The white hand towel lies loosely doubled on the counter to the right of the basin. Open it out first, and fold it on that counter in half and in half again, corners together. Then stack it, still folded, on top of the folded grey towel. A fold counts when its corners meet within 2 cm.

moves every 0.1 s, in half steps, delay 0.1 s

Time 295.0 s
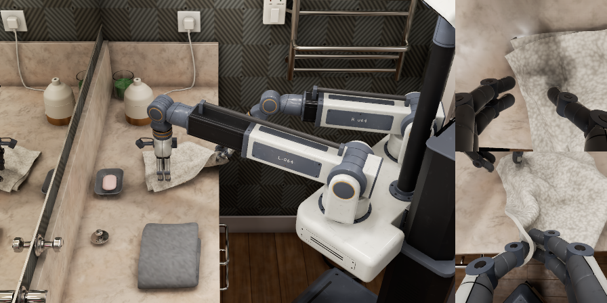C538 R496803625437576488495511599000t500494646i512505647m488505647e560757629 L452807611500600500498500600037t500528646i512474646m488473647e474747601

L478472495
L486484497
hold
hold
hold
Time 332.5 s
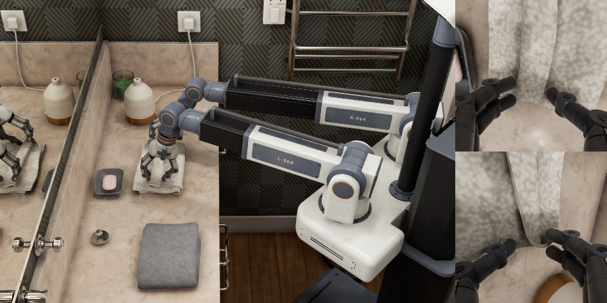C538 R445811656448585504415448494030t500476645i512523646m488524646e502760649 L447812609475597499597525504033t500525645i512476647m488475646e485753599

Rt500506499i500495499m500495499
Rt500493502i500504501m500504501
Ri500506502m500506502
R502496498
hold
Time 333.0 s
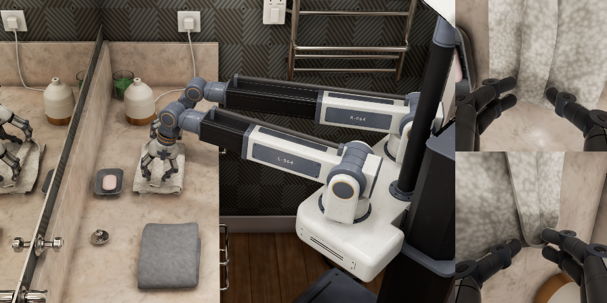C538 R445811656448585504415448494028t500477645i512522646m488522646e502760648 L447812609475597499597525504033t500525645i512476646m488476646e485753599

hold
R502496500
hold
R502494500498500502500t500493500i500508500m500507500 L504496499500500508500t500507500i500493500m500493500
R502492500495498503500 L506492499499500522500
R500492500493498503500 L510492500497500532500
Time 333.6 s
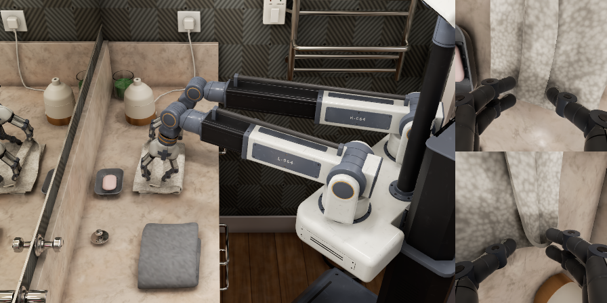C538 R445811656447585503415448494037t500472645i512526647m488526647e502759649 L447812608471596499596529504038t500528645i512473647m488473647e486754598

R498492500493498505500t500497500m500503500 L510494500496500536500
R491494496494500509500i500501500 L500498500498500530500
R481496494499500516500 L484504499501500516500
R473498490502500519500 L466506497
R471496492504500521500 L456502495
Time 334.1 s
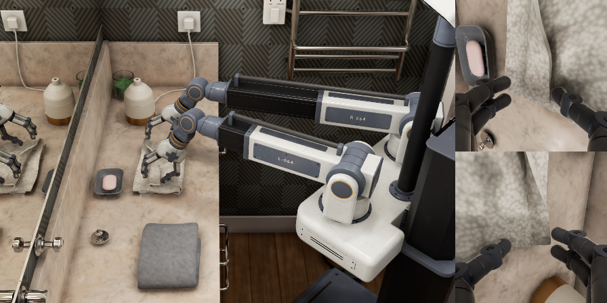C538 R441810655439579500421439495045t500468645i512531647m488531647e503762650 L444812608450587498587550504047t500532645i512469647m488469646e496759598

R473494494504500521500 L456498497
R475494495504500521500 L456496497
R478484495504500519500 L460486498
R482466496503500517500 L470466498
R500450500499500504500 L492448498
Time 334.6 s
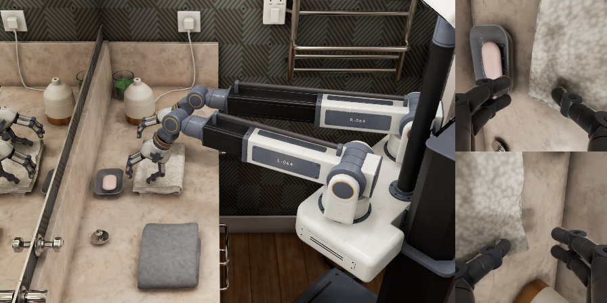C538 R434808654428569502431428493045t500468645i512531647m488531647e503765648 L433811608451587498587549504047t500532645i512469647m488469646e487758598

R526442501497500483500 L521436496
R542444505496500472500 L540440494
R540454504495500474500 L540452494
R528472504498500481500 L525470497
R512486502 L513484499
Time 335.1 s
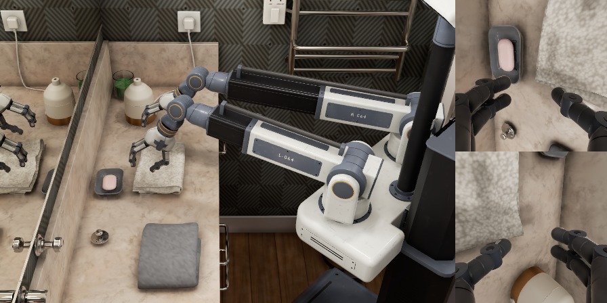C538 R440796655438578500422438495045t500468645i512531647m488531647e503751649 L439798607450587498587550504047t500532645i512469647m488469646e491748597

R504494501
hold
hold
L501498496504492491500t500492500i500508500m500508500
L498500491508484479500t500497500i500502500m500502500
L496500489510480471500t500486497i500510498m500510498
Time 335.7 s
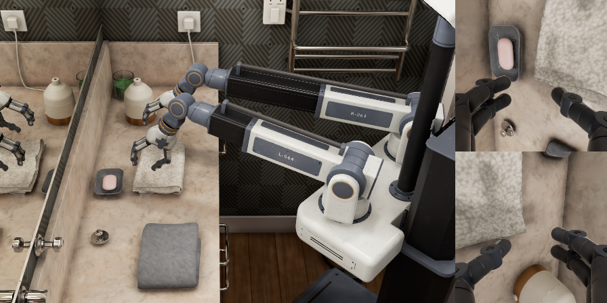C538 R441795655440580500420440495045t500468645i512531647m488531647e503749649 L439797606454589498589546508041t500529645i512472647m488472647e488745597

L496502489511478470500t500495500i500505500m500505500
L499500487511476468500
L497500487511476468500t500499501i500503501m500503501
L497500487511476470500t500494499i500505499m500504499
L498502489512476470500t500482493i500514495m500514495
